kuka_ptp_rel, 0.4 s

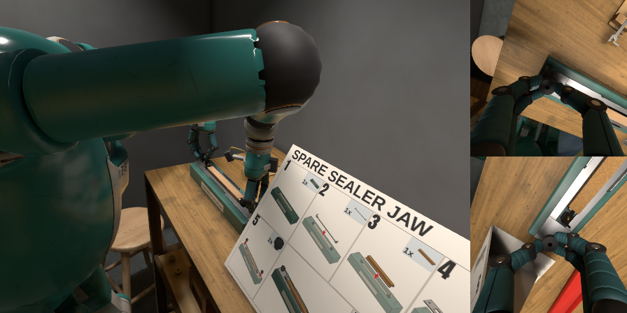R joints 104 41 -101 98 100 -65 24, 437 -65 82, 0 -1 -100, 65 76 0, 14, tips 0 -16 143, 12 17 146, -12 14 145. L joints 62 69 -58 120 -98 88 9, 380 245 83, 0 0 -100, 59 -81 0, 14, tips 0 16 144, 12 -16 146, -12 -14 146. Torso joints 486. Base. Camera 185 -606 486, 31 85 -42, 95 -32 5

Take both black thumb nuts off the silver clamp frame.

R: PTP_REL {A1 0.38, A2 0.27, A3 0.36, A4 0.00, A5 0.49, A6 -0.53, A7 -0.28}
R: GRIP(0.6)
L: PTP_REL {A1 0.39, A2 0.29, A3 0.40, A4 0.06, A5 0.67, A6 0.37, A7 0.08}
L: GRIP(0.0)
